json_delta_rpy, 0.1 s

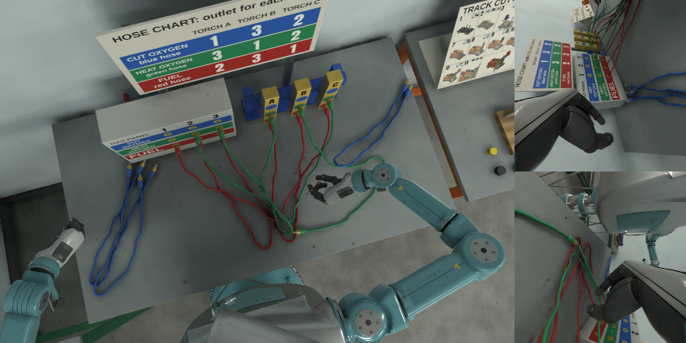R 396 -285 132, 59 39 -71, -53 85 2, 10, tips 15 29 124, 15 65 126, 7 44 74. L 448 402 255, 57 30 -77, -47 88 0, 10, tips 15 -29 124, 15 -64 126, 7 -43 74. Base. Camera 270 -60 1274, 18 -6 -98, -28 -96 0

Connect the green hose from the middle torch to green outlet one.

{"right": {"position": {"x": -26.3, "y": 5.6, "z": -9.0}, "rotation": {"roll": -0.2, "pitch": 0.1, "yaw": 6.9}}, "left": {"grip": 0.11}}
